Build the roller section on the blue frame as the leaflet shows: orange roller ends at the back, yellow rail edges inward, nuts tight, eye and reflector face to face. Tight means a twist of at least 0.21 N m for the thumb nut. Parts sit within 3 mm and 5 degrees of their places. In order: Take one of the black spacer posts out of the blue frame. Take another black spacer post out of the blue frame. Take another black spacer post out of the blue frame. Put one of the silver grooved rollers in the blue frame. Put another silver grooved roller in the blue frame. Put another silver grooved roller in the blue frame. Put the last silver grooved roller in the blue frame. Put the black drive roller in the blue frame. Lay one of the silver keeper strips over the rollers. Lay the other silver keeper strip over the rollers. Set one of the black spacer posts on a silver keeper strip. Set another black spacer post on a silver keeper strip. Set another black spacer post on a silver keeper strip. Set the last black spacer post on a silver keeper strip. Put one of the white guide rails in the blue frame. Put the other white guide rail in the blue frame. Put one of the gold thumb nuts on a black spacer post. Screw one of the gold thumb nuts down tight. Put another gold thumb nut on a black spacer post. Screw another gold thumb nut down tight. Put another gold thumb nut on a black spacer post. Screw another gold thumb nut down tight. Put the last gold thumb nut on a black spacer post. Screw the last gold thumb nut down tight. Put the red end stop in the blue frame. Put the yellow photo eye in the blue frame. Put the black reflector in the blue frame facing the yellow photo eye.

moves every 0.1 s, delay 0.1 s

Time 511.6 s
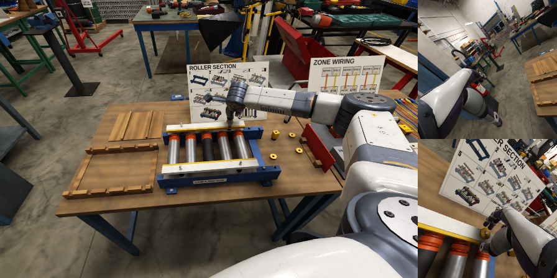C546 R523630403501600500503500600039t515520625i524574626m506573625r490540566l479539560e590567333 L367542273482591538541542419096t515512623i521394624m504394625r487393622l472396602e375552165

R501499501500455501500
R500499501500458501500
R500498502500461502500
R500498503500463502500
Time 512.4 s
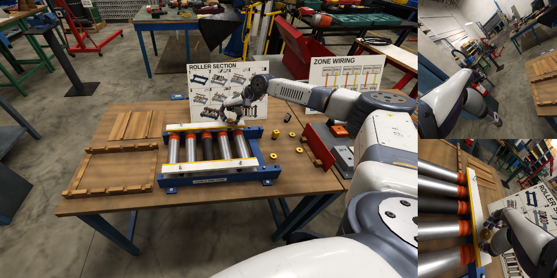C546 R523628403501600500410501545039t515520625i524574626m506573625r490540566l479539560e595565330 L367541273482591538541542419096t515512623i521394624m504394625r487393622l472396602e374552166

R499500500500464501500
R499500500500470500500
R500501500500477500500
R500500500500485500500
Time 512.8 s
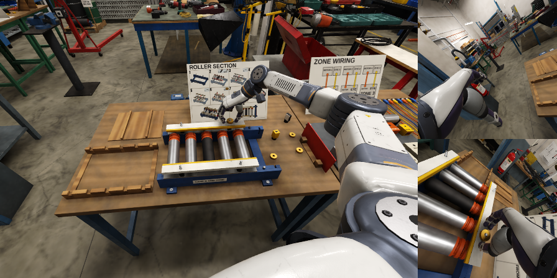C547 R523628402500600500400500501039t515520625i524574626m506573625r490540566l479539560e586569335 L367541273482591538541542419096t515512623i521394624m504394625r487393622l472396602e374552166

hold
hold
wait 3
R500501500
hold
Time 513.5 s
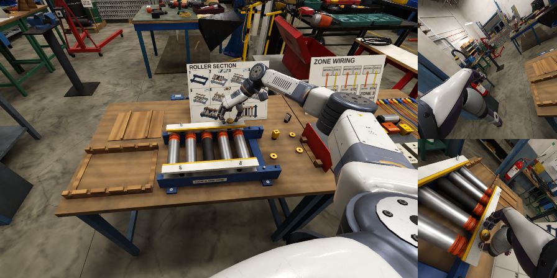C546 R523628403500600500400500491039t515520625i524574626m506573625r490540566l479539560e582570337 L367541273482591538541542419096t515512623i521394624m504394625r487393622l472396602e374552166

R501501500
hold
hold
hold
hold
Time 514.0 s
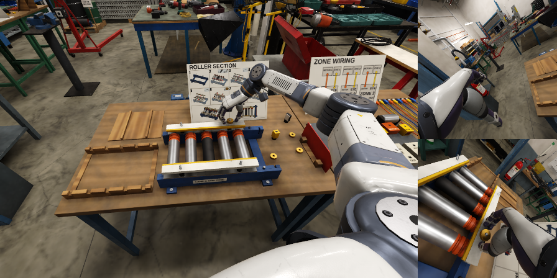C546 R523629403500600500400500491039t515520625i524574626m506573625r490540566l479539560e583570337 L367541273482591538541542419096t515512623i521394624m504394625r487393622l472396602e374552166

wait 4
Rt500506500i500494500m500495500
hold
Rt500506500i500494500m500495500
Rt500505500i500494500m500495500
Rt500500499i500494500m500495500
